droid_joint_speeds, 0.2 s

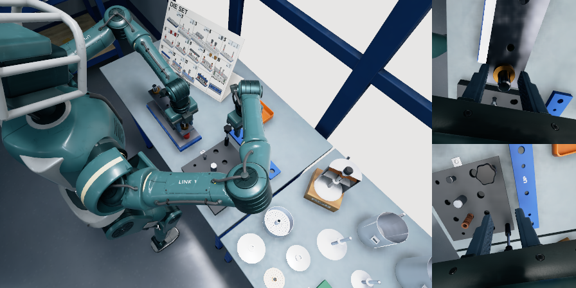R joints 119 50 -121 103 -74 79 -38, 460 -257 1051, 0 0 -100, 99 -11 0, 34. L joints 99 4 -106 101 96 -74 -2, 355 -58 970, 0 0 -100, 99 -11 0, 44. Torso joints 442. Base. Camera 74 -529 1808, 33 34 -88, 73 -68 1

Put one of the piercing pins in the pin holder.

[0.03, 0.02, 0.01, 0.14, -0.01, -0.01, 0.12, 0.69, 0.04, 0.02, 0.04, 0.02, 0.04, -0.04, 0.00, 0.60, 0.000, 0.000, 0.000, 0.00]
